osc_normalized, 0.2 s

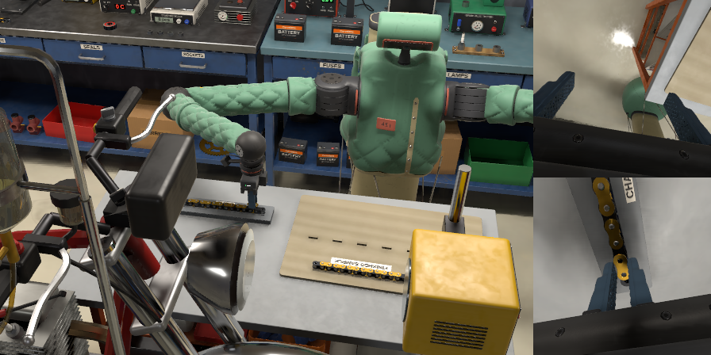R 590 -452 56, 0 0 -100, -100 6 0, 15. L 647 425 279, 0 0 -100, 0 -100 0, 110. Base. Camera 2142 -200 1342, -79 -11 -60, -12 99 -1

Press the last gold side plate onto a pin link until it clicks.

[0.000, 0.000, 0.000, 0.000, 0.000, 0.000, 0.99, 0.000, 0.000, 0.000, 0.000, 0.000, 0.000, -1.00, 0.000, 0.000, 0.000]
